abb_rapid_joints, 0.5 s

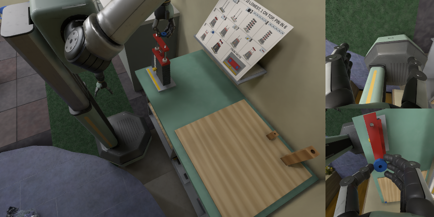R joints 127 10 -109 110 -67 30 -164, 434 6 1200, 1 -1 -100, 99 -11 1, 27, tips 0 -22 145, 23 17 146, 0 23 147, -23 17 146. L joints 0 27 -106 30 0 6 -90, -21 365 470, -17 -12 -98, 96 -25 -13, 126, tips 0 76 145, 23 -74 147, 0 -74 147, -23 -74 147. Torso joints 858. Base. Camera 103 -677 1701, 23 46 -86, 91 -42 2
T_ROB_R: MoveAbsJ [127.3,10.5,-108.8,109.6,-67.1,30.3,-164.4], vmax, fine, tool0;
T_ROB_R: g_MoveTo 27.0;
T_ROB_R: Set_thumb [0.0,-21.5,144.9];
T_ROB_R: Set_index [23.0,16.8,145.6];
T_ROB_R: Set_middle [0.0,23.2,147.0];
T_ROB_R: Set_ring [-23.0,16.9,145.9];
T_ROB_L: MoveAbsJ [-0.1,27.4,-106.0,29.6,-0.4,6.0,-90.2], vmax, fine, tool0;
T_ROB_L: g_MoveTo 126.1;
T_ROB_L: Set_thumb [0.0,75.7,144.9];
T_ROB_L: Set_index [23.0,-74.1,146.5];
T_ROB_L: Set_middle [0.0,-74.1,146.5];
T_ROB_L: Set_ring [-23.0,-74.1,146.5];
Set_torso [857.7];
Set_base [0.0,0.0,0.0];

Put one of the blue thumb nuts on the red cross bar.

T_ROB_R: MoveAbsJ [126.6,0.8,-107.6,101.8,-65.5,32.2,-161.3], vmax, fine, tool0;
T_ROB_R: g_MoveTo 12.2;
T_ROB_R: Set_thumb [0.0,-17.4,143.9];
T_ROB_R: Set_index [23.0,17.3,145.6];
T_ROB_R: Set_middle [0.0,15.3,145.1];
T_ROB_R: Set_ring [-23.0,17.0,146.1];
T_ROB_L: MoveAbsJ [0.0,27.8,-106.0,30.5,-0.4,5.5,-90.2], vmax, fine, tool0;
Set_base [0.0,0.1,0.0];
